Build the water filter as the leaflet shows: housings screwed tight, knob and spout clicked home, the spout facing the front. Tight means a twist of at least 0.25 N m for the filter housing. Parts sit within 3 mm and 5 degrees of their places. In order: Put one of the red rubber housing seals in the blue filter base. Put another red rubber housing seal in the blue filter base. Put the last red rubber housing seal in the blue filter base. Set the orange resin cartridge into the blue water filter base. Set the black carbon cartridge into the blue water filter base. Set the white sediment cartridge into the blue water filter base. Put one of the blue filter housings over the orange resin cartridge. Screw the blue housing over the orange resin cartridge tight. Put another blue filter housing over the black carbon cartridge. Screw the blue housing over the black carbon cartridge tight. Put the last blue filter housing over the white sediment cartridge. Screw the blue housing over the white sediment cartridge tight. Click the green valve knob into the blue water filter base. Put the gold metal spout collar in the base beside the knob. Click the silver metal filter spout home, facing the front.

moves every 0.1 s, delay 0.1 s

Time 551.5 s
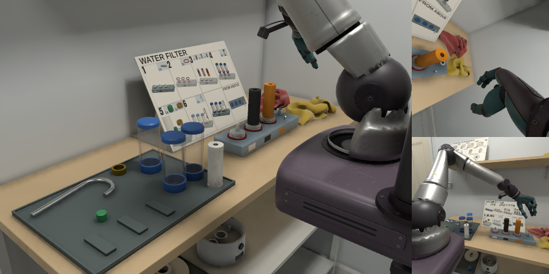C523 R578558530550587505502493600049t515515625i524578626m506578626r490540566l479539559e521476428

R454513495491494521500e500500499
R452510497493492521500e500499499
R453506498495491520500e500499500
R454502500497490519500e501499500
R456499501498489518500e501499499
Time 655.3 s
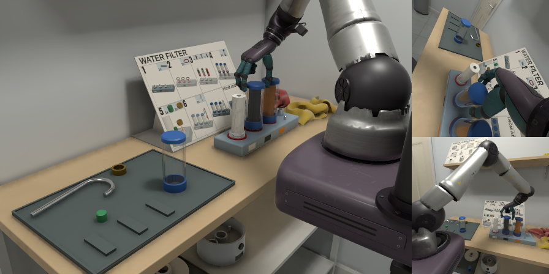C523 R539576529500600500408500460068t515506624i524588626m506588625r490540566l479539560e562483466

R500500499
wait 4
R500500498500501500500t500505500i499496500m500495500
hold
R500499499500502500500t500505500i500496500m500495500
R500499499500502500500t500505500i500495500m500495500
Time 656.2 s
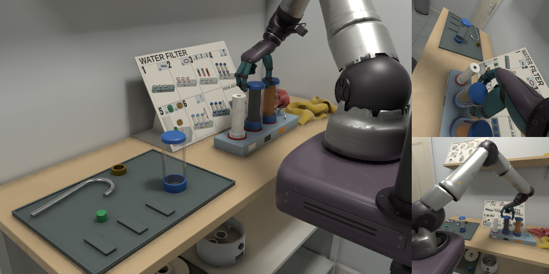C523 R539576529500600500408500460061t515509624i524585626m506584625r490540566l479539560e562483466

R500499499500502500500m500495500
R500499499500502500500t500499500i500495500m500495500
R500499499500502500500i500495500m499500500
R500499499500506500500t500501500i500500499m500499500
R501499499500521500500t501516498i499495499m500494498r500501499l500501498
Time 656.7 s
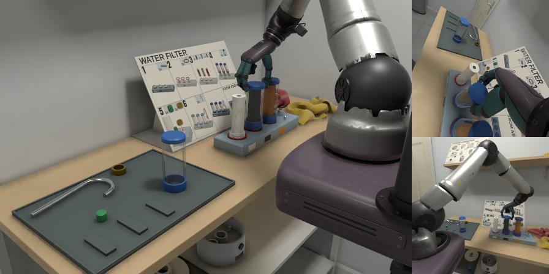C523 R539576529500600500407500462054t515510624i524579626m506580625r490540566l479539560e562482466

R501499499501540500500t502530495i499488499m500487497r500500497l501500497e497478476
R500499498501555500500t503537491i498483497m500483495l501500497
R500498498501562500500t503535491i498483497r500500497l501500497
R499498498501565500500t504537490i498481496m499482495r500500497
R500498498500566500500i498482497r500500497l500500498
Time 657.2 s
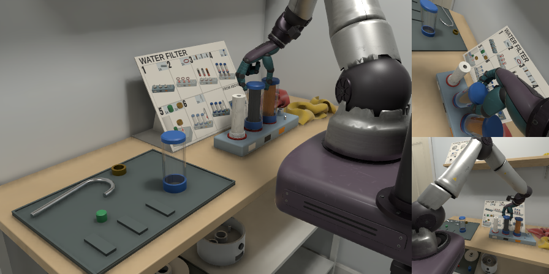C523 R539576529500600500401500510049t514514624i524578625m506577625r490540563l479539556e561475457

R499498498501566500500r500500497l500500498
R500498498501565500500r500500497l500501498e476482460
R499498498501560500500
R499499498501555500500r500501498l500501498
R499499499501550500500
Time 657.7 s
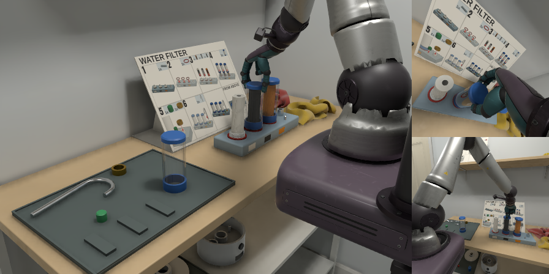C523 R539576529501600499443501582048t514514624i524578625m505577625r491540558l479540553e555467442

R499500499501547500500
R499500499501545500500m501483495r499501499l500501499
R498499499501541499500e405542471
R498498500501528499500
R498498500501516499500r500502499
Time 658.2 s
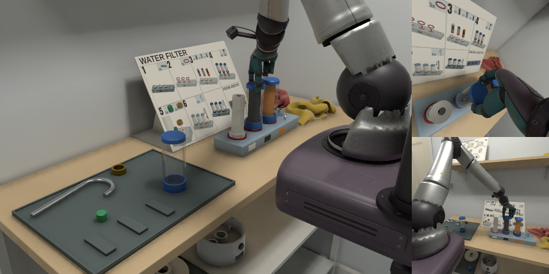C523 R539577529499600500504501600048t514514624i524578625m506577625r490541557l478541551e530472432

R498498500
Rt507537490
hold
hold
R501499499500500500500
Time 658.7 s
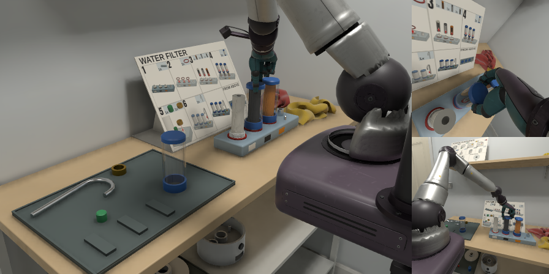C523 R539576529500600500518500598048t513514624i524578625m506577625r490543556l478541551e520478428

hold
Rt508537490
hold
R501499499
hold
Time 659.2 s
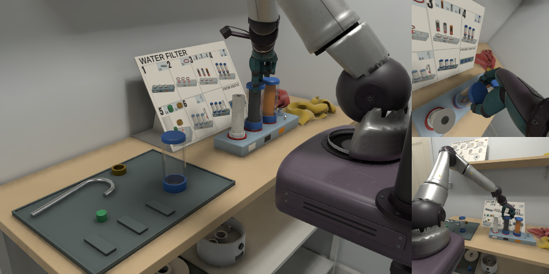C523 R540576529500600500519500598048t516514624i524578625m506577625r490543556l478541551e520478428

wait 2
R498499500500499500500t503532492i498483497m500485496
R497499501500496500500t501514498i499493499m500494498
R497500501500485500500t500499500i500501500m500501500
R497500500500473500500t501497500i500503500m500503500
R498499500500463500500t502496500i500505500m500504500e578466523
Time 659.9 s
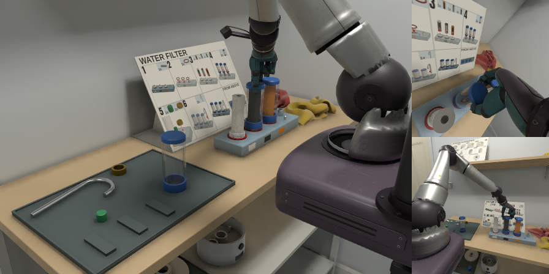C523 R539577529500600500515500599051t515513624i524579625m506578625r490543556l478541551e522476429

R500497499500458500500t501490500i500510500m501510500r500499504l500500502
R501495500501455500500t499493500i500507500m501509500l500499503
R501496500501453500500t499497500i500503500m501505500r500498507l501498506e557492523
R501496501501447500500t499501500e546501527
R500497500501441501500m500499500r500500503l500500503e537508532
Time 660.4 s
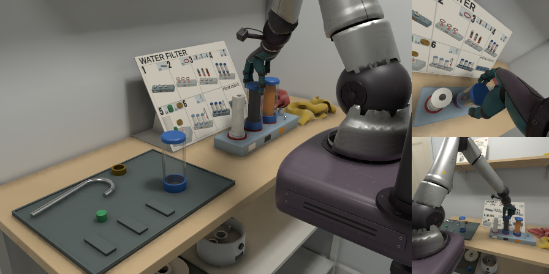C523 R539577529501600499462501593069t516504624i524588625m506589625r490541561l478540555e550466439

R501498500500436501500r500500502l500500502
R502499499500434501500r500500502l500500502
R502500499500433501500
R502500498499433501500r500499501
R502500498499433501500
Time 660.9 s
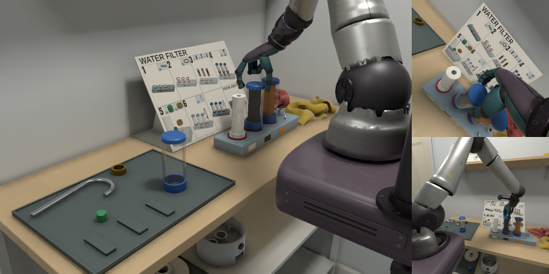C523 R538576529501600501406501535068t515505624i524588626m507588625r490541565l478540559e561471452

R503500498499436500500
R503501498499453500500
R503500498499472500500
R502500498
hold
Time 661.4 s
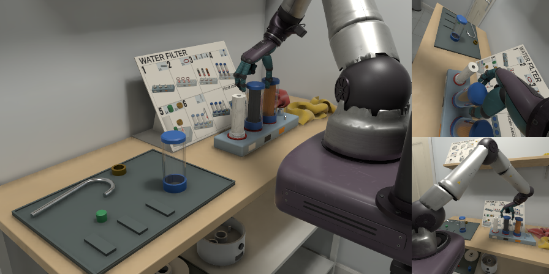C523 R539576529500600501407500463068t515505624i524588626m507588625r490540566l479540559e564482465

hold
hold
Rt500505500i500495500m500495500
R500499499500501500500
R500499499500502500500i500495500m500495500
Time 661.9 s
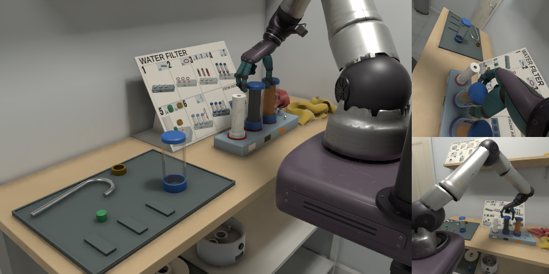C523 R539576529500600501409500460062t516508625i524585626m506585625r490540566l479540559e564483466

Rt499504500i500495500m500495500
R500499499500503500500t499504500i500495500m500495500
Rt500504500i500495500m500495500
R501499499500503500500t501500500i499499500m500499500
R501499499500505500500t501513498i499494499m500494498r500500499l500500499
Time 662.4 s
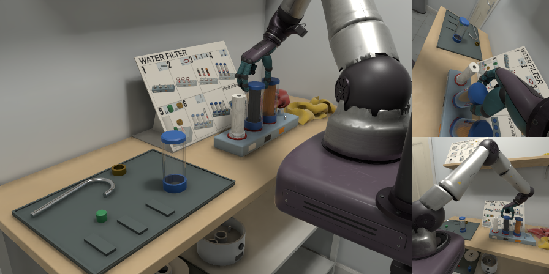C523 R539576529500600500407500462053t515511625i524579626m507579626r490540566l479540559e564482466

R501500499500521500500t502527495i498487498m499488497r500500497l500500497e497489488
R500500498500539500500t503536491i498482497m499483495l501500497
R500499498500555500500r500500497
R500498498500563500500t503536490i498480496m500482495r500500497l501501498
R500498498500565500500t503537490l500500498
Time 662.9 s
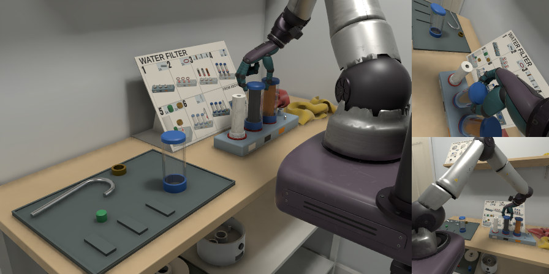C523 R539577529500600500400500501049t515514624i523578625m506577625r490540562l479540556e563478461

R500498498501566500500r500500497l500500498
R499499498501566500500l500500498
R500499498501565500500r500501497l500501498e474482460
R499499498501560500500
R499499498501554500500
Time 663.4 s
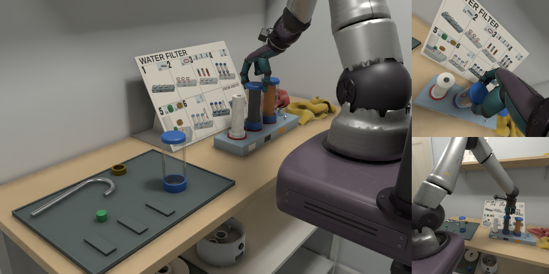C523 R539577529500600500437500578048t513514624i524577625m506577625r490540558l479541553e559468445

R499499498501549500500r499501499l500501498
R499500499501546500500
R499500499500544500500
R498499499501541499500t506537490r500502499
R498498499501530499500
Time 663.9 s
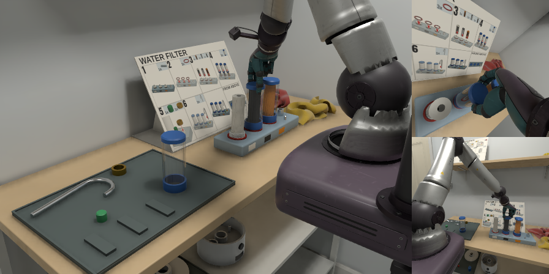C523 R539577529499600499497501600048t513514624i524577625m506577625r490541557l478542551e538469435

hold
hold
hold
hold
hold
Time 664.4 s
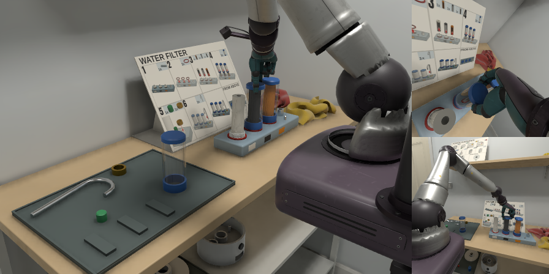C523 R539577529500600500518500598048t513514624i524577625m506577625r490543556l478542551e521477429

Rt505529494i499486498m499487497
R498499500500496500500t502510499i500495499m500495499
R498500500500486500500t500499500i500501500m500501500
R499500500499473500500t500497500i500503500m501503500e559470518
R499499499499463500500t500496500i500505500m500505500e575468523
R500498499500457500500t502490500i500511500m500511500r500498503l500499504
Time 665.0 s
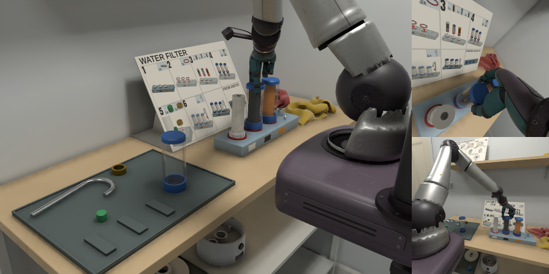C523 R539577529500600499502501600054t513511624i524580625m506580625r490543556l478542551e527473431

R500496500501454500500t502493500i500508500m500509500r500498506l500499503
R500496500501451500500t502497500i500503500m500504500r500498506l501498505e559492524
R500496501501446501500t501501500r500500502l500499502
R500497501501440501500m500499500r500500502l500500502
R500498500501435501500t500501500r500500502l500500502
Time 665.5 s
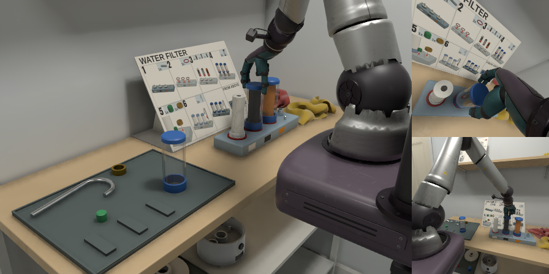C523 R539577529501600499443501582069t515505624i524588625m506589626r490541562l478540555e553467441

R501498500500433501500
R502499499500432501500r500500502
R502500498499432501500r500500502l500500502
R503500498499433501500
R503500498499437500500l501500501
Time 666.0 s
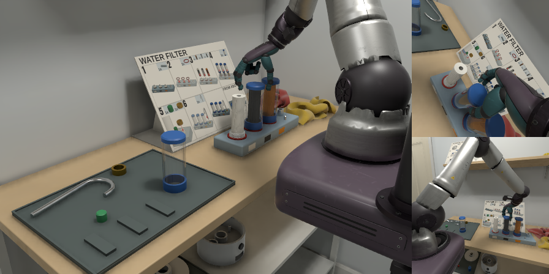C523 R538576529501600501400501507068t515505624i524588625m506588625r490541565l478540558e561474456

R503500498499455500500l501500501
R502500498499474500500
hold
hold
hold
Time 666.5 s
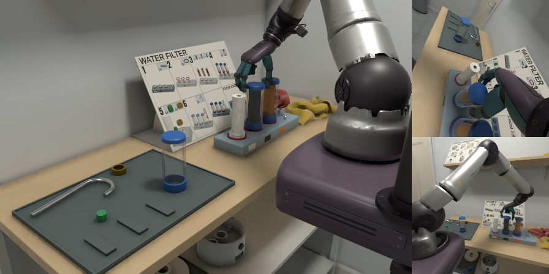C523 R539576529500600501408500460068t515505624i524588625m506588625r490541566l479540560e563483466

hold
Rt500505500i500495500m500495500
R500500499500501500500
R500500499500502500500t500505500i500495500m500495500
Rt500505500i500495500m500495500
R501499499500502500500i500495500m500495500
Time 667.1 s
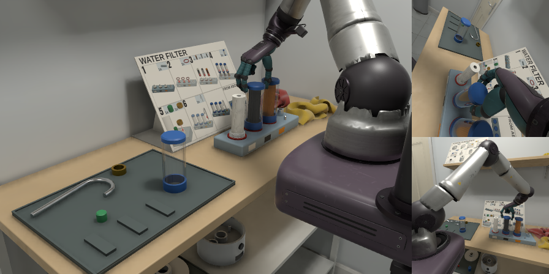C523 R539577529500600500408500460058t515510624i524583625m506583626r490541566l479540560e563483466

R501499499500502500500t500504500i500495500m500495500
R501499499500503500500t500499500i500500499m500495500
R501499499500506500500t500501500i500499500m500499500
R500499499500522500500t501514498i499493499m500494498r500500499l500500499
R500499499500541500500t502528495i499486498m500488496r500500497l500500497e496477475
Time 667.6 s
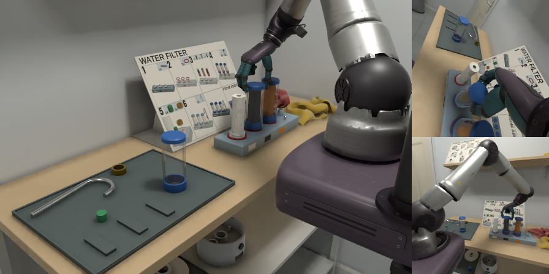C523 R539577529500600500407500464053t515511624i524580625m506578626r490541566l479540560e563482466

R500499498500557500500t503536491i498482497m500483495
R500498498501566500500r500500497l501500497
R500498498501569500500t504537490i498481497m499483495r500500497
R500498498501570500500i498482497l501501498
R500498498501570500500r500500497l500500498
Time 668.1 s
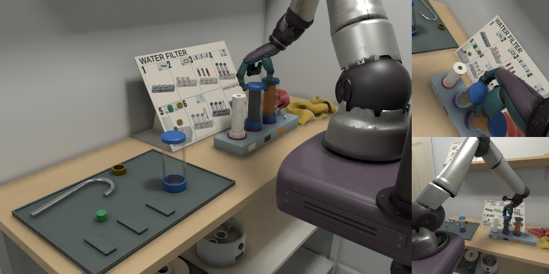C523 R539577529500600500405500531048t514514624i524577625m506576625r490540562l479540556e561473454

R500498498501568500500l500500498
R500499498501562500500r500501497l500500498
R499499498501554500500e451499470
R499499498501547500500
R498498499501534500500t506537490r500501498l500501499
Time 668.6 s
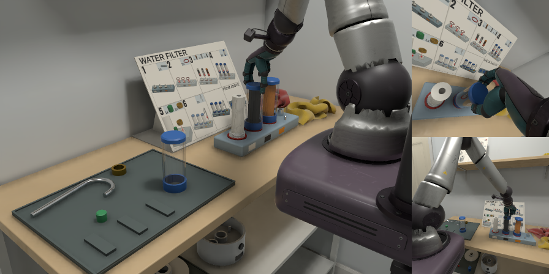C523 R539577529500600499462501593048t513514624i523577625m505576625r490541558l479540553e552466440

R498498499501521500500
hold
hold
hold
hold
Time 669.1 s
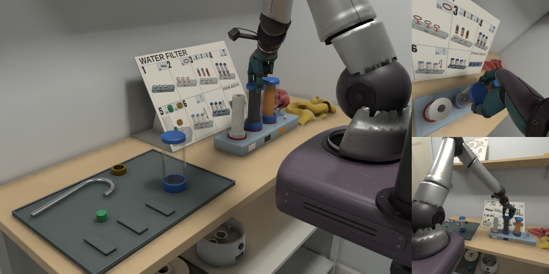C523 R539577529500600500492500600048t513514624i523578625m505576625r490542556l478541552e538469434

R501499499500500500500
hold
hold
R500499499
R501499499
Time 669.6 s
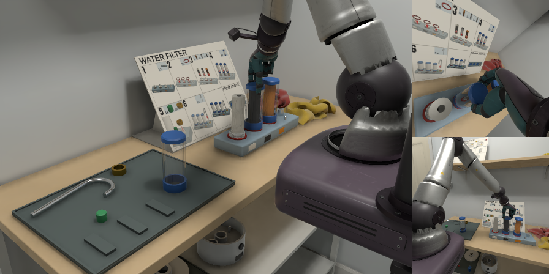C523 R539577529500600500492500600048t514514624i523578625m505576625r490542556l478541552e538469434

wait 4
R499499499500499500500t503521497i499489499m500490498
R498498499500496500500t500502500i500499500m500499500
R497499499500485500500t500498500i500502500m500502500e520495507
R498499499500473500500t500497500i500504500m500504500
R499499499500462500500t501492500i500508500m500508500r500499502l500500502
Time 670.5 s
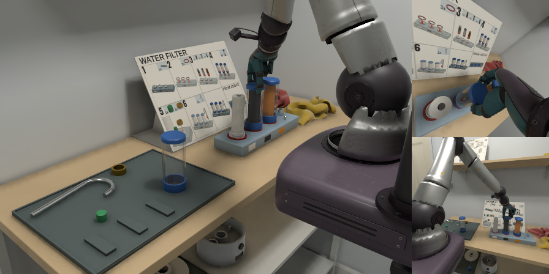C523 R539577529500600500485500599053t514512624i523580626m505579626r490542556l478541552e540468435

R501498500500452500500t501491500i500509500m501511500r500499504
R501497501501442500500t500495500i500505500m501508500l500498505
R501497501501435501500t500499500m501502500r500499506l500499503
R501498500501431501500t500501500i500499500l500500503
R502499499500429501500r500500504l501500502
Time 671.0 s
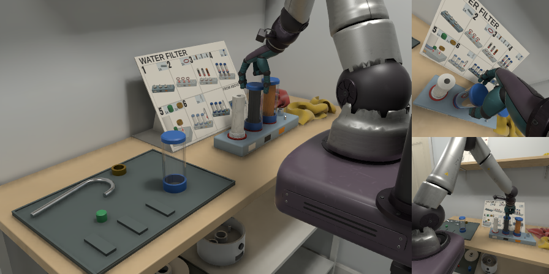C523 R538577529501600500425501566069t515504624i523588626m506589626r491540562l478540556e557468444

R502500499499429501500t500501500r500500502
R503500498499429500500r500500502l500500502
R503500498499431500500l500500502e503537544
R503500498499446500500
Rl500499501
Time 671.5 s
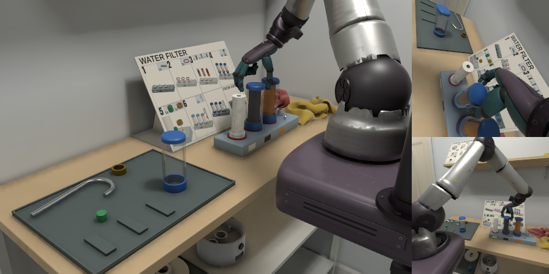C523 R538577529500600501402501479068t515505624i523588626m506588626r491540566l479540559e563478461

R503500498499485500500
hold
hold
hold
R500500499500501500500t500503500i500498500m500496500
Rt500505500i500496500m500495500
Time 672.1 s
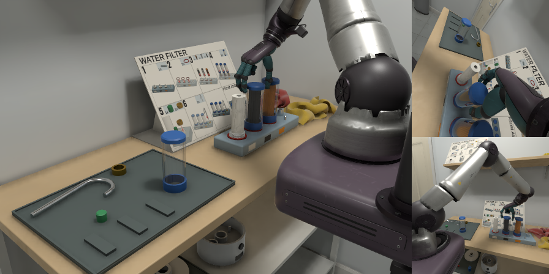C523 R539577529500600501409500460068t515505624i523588626m506588626r491540566l478539560e562483466

R500499499500502500500m500495500
R500499499500502500500t500504500i500496500m500495500
R500499499500503500500t500504500i500496500m500495500
Rt500504500i500496500m500494500
R500499499500502500500t500499500i500496500m500494500
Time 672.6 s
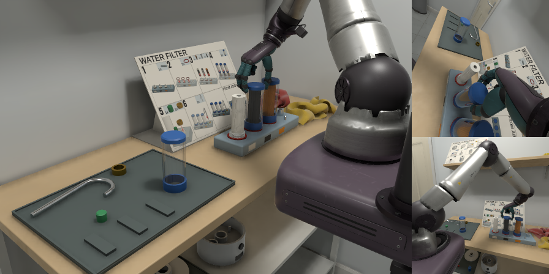C523 R539577529500600500408500462055t515511624i523582626m506580626r491540566l478539560e562483466

R500499499500504500500i500495500m500500499
R501499499500515500500t500501500i500499500m500498499
R501499499500528500500t501516498i500495499m500493498r500500498l501500498
R501499499500539500500t502530495i499488498m500486497r500500497
R501499499500542500500t504537491i498483497m499481495l501500497
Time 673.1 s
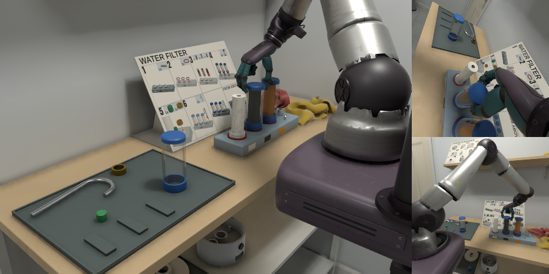C523 R539577529500600500404500474052t514512624i524579626m506578625r491540566l479539559e563481464

R501498498501532500500r500500497
Rt504537490i498481496m500480494r499500497l501500497
R500498498
Rr500500497l500500498
R500498498500501500500l500500498
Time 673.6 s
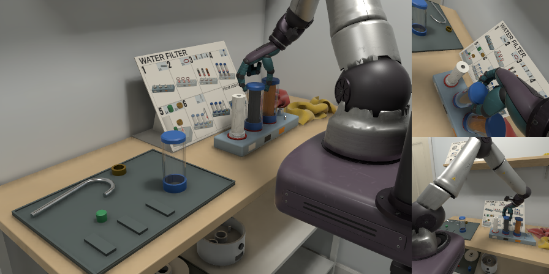C523 R539577529500600500401500512048t514514624i524578625m506577625r490540561l479539555e563475457

hold
Rr500501498l500501498
hold
R500498498500504500500
R500498498500509500500t506536490r499501499l500501499
R500498498500513500500
R500498498500515500500
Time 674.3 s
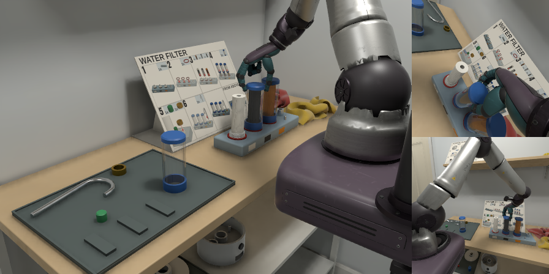C523 R539577529500600500401500516048t514514624i524578625m506577625r490541557l479540552e563475457

R500498498500515500500r500501499l500501499
R500498498500516500500
R499498498500516500500
R499498498500516500500
R499498498500516500500
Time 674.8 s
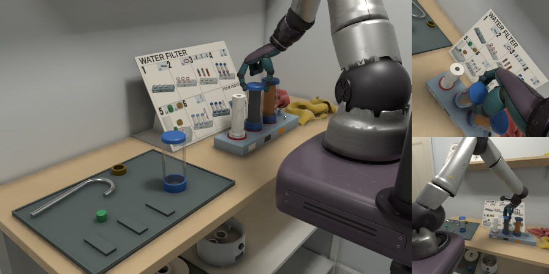C523 R539577529500600500406500535048t513514624i525578625m506577625r490542556l478542551e562472453

R500498498500516500500t508537490r500501500
R500498499501513500500
R500498499501510500500
R500498499501508500500t511537489
R500498499500507500500
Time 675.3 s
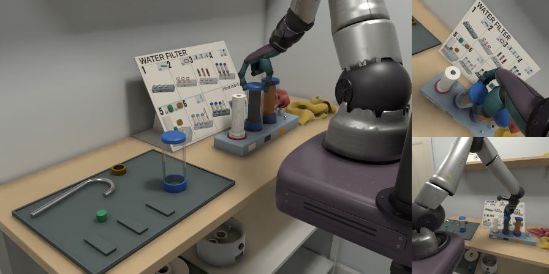C523 R539577529500600500414500551048t511514624i525577625m507577625r490543556l478542551e561470450

R500498499500507500500t513537489i496482496
R500499499500500500500
hold
Rt514538490
hold
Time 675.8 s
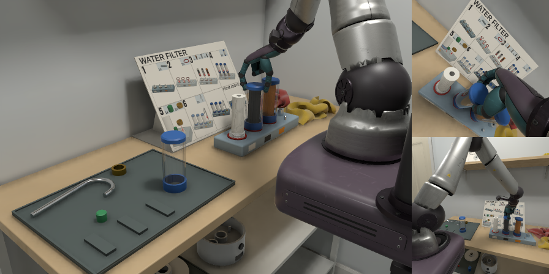C523 R539577529500600500416499554048t512514624i525577625m507577625r490543556l478542551e561470449

hold
Rt512533492i497485497m499484495
R500499498500502500500t505514498i499494499m499493498
R500498498t500499500i500501500m500501500
R500495497t500497500i500503500m500503500
R496485491500501500500t501496500i500505500m500504500
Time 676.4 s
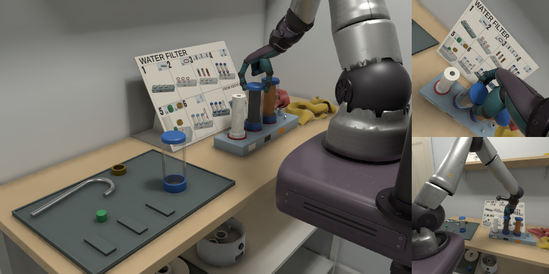C523 R539577529500600500415499553052t511511624i525578625m507578625r490543556l478542551e561470449

R489476483500499500500t503490500i499513500m500512500r500499502l500499503
R478475467500495500500t503492500i499510500m500512499r500498506
R467482452500492500500t502497500i499505500m500506500r500499505l501498506
R459491442500489500500t501502500i500499500m500499500l500499504
R456498437500489500500i500499500r500500502l500500503
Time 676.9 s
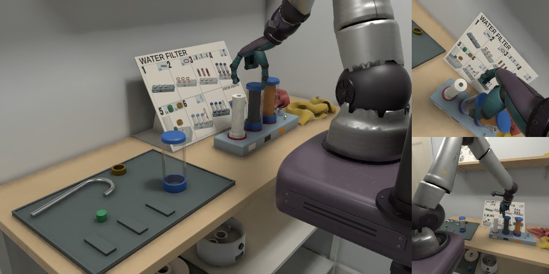C523 R532570519499600500413499549072t514503624i524589625m507590625r490541561l478540556e561465441

R456501436500488500500r500500502l500500502
R455502435500488500500r500500502
R455502434500488500500r500500502l501500501
R455502434500488500500l501500501
R456502435500488500500r500499501
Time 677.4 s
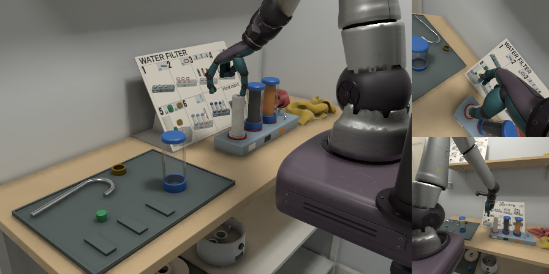C523 R514571494500600501406499535069t515505624i524588625m507588625r490541564l478540558e562460427

R456502435499488500500r500499501
R455502435499488500500r500499501
R455502435499489500500
R455502436500489500500
R457503438500489500500
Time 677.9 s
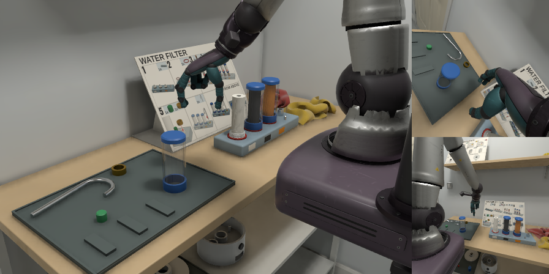C523 R497572469500600500402500520069t515505624i524588625m507588625r490540566l479540559e562458418

R463507445500490500500
R470510456500492500500
R481509471
hold
hold
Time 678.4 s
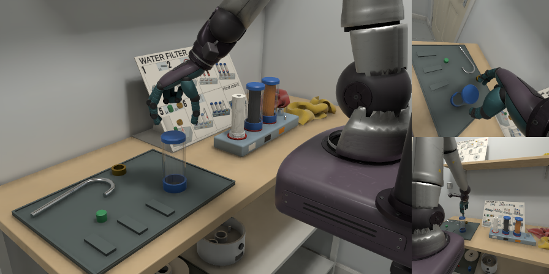C523 R484575451501600500400501509069t515505624i524588625m507588625r490540566l479540559e560458416

hold
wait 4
R502499501
hold
hold
hold
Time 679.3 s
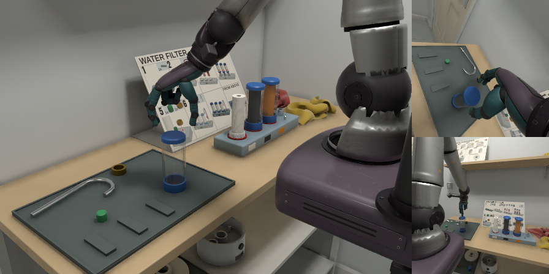C523 R484575450500600500400500509069t515505624i524588625m507588625r490540566l479540559e560458416

hold
R501510501
R500521502
R501529502e482508525
R500529501e483509525
R501521501e488507518
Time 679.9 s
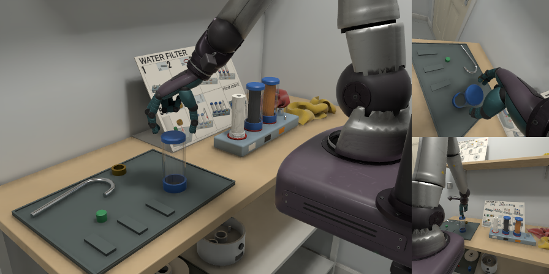C523 R484581451500600500400500509069t515505624i524588625m507588625r490540566l479540559e557459421

Re493504511
hold
hold
hold
hold
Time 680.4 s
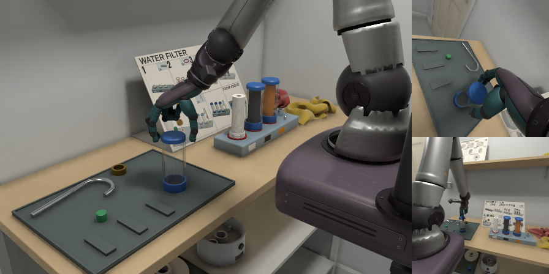C523 R484585451500600500400500509069t515505624i524588625m507588625r490540566l479540559e554461425

Rt500506500i500495500m500495500
hold
Rt500506500i500495500m500495500
Rt500505500i500495500m500495500
Rt500505500i500495500m500495500
Rt500500501i500495500m500495500
